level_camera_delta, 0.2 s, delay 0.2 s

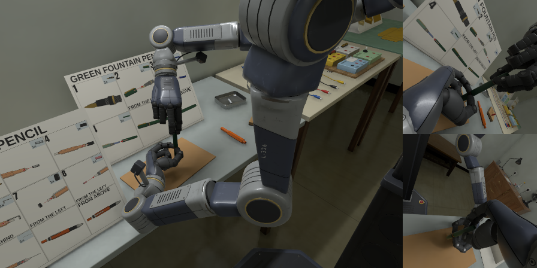R -74 439 618, -2 99 -13, 15 -13 -98, 14, tips 15 33 125, 24 61 126, 6 61 125, -10 40 66, -22 39 59. L -67 512 621, 72 -6 69, 68 -11 -72, 0, tips 18 -35 106, 19 -55 108, 6 -45 63, -10 -43 57, -20 -38 54. Base. Camera 611, 0 60 80, 100 0 0

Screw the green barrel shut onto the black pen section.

R499499500500501500492t500504500i500494500m500495500r500500499l501501500 L500500500500500500499t502481489i503517487m500500501r500501500l501500500 B500500500
